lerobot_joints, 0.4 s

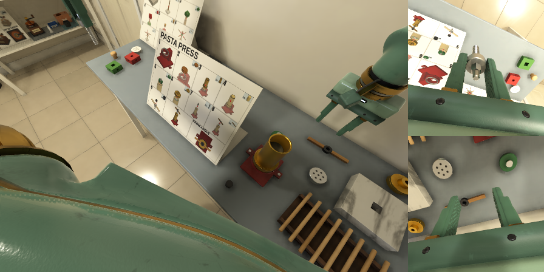R joints 109 37 -106 99 -111 96 -124, 493 -177 200, 0 0 -100, 42 91 0, 48. L joints 138 76 -112 89 151 -137 54, 422 507 349, 0 0 -100, 18 98 0, 27. Torso joints 329. Base. Camera 130 28 549, 46 21 -86, 42 -91 0
{"right_j1.pos": 109.4, "right_j2.pos": 37.3, "right_j3.pos": -106.4, "right_j4.pos": 99.5, "right_j5.pos": -110.6, "right_j6.pos": 95.7, "right_j7.pos": -123.9, "right_grip.pos": 43, "left_j1.pos": 137.8, "left_j2.pos": 76.3, "left_j3.pos": -111.9, "left_j4.pos": 89.3, "left_j5.pos": 151.1, "left_j6.pos": -137.5, "left_j7.pos": 54.4, "left_grip.pos": 24, "t1.pos": 328.9, "forward.pos": 0.0, "left.pos": 0.0, "turn_left.pos": 0.0}

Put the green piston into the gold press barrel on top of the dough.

{"right_j1.pos": 100.4, "right_j2.pos": 30.6, "right_j3.pos": -104.7, "right_j4.pos": 92.0, "right_j5.pos": -114.9, "right_j6.pos": 91.6, "right_j7.pos": -98.0, "right_grip.pos": 34, "left_j1.pos": 137.8, "left_j2.pos": 76.3, "left_j3.pos": -111.9, "left_j4.pos": 89.3, "left_j5.pos": 151.2, "left_j6.pos": -137.5, "left_j7.pos": 54.4, "left_grip.pos": 0, "t1.pos": 328.9, "forward.pos": 0.0, "left.pos": -0.2, "turn_left.pos": 0.0}
